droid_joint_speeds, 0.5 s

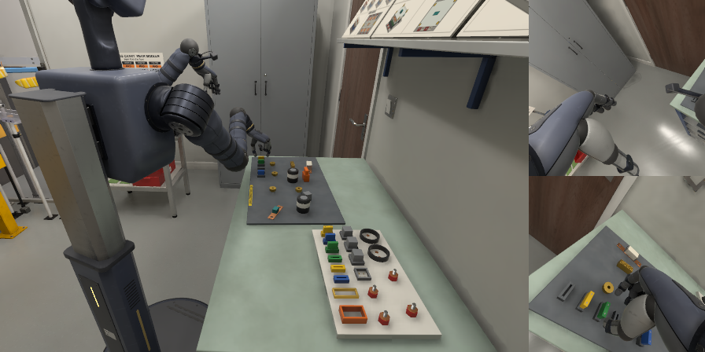R joints 43 0 -27 70 -20 -107 80, 636 -175 71, 0 -1 -100, 41 -91 1, 26, tips 15 18 124, 15 75 126, 6 43 74, -10 41 66, -22 39 59. L joints 72 11 -39 90 30 -111 41, 616 71 340, 0 0 -100, -100 0 0, 96, tips 15 12 123, 21 -106 124, 4 -106 125, -13 -107 122, -28 -104 102. Torso joints 789. Base. Camera -479 -664 572, 82 35 -45, 39 -92 0

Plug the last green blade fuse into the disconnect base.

[-0.01, -0.01, 0.00, -0.04, -0.01, 0.04, 0.02, 0.73, 0.000, 0.000, 0.000, 0.000, 0.000, 0.000, 0.000, 0.000, 0.000, 0.000, 0.000, 0.000, 0.000, 0.000, 0.000, 0.00, 0.00, 0.00, 0.00, 0.00, 0.00, 0.00, 0.00, 0.000, 0.000, 0.000, 0.000, 0.000, 0.000, 0.000, 0.000, 0.000, 0.000, 0.000, 0.000, 0.000, 0.000, 0.000, 0.000, 0.000, 0.000, 0.000]
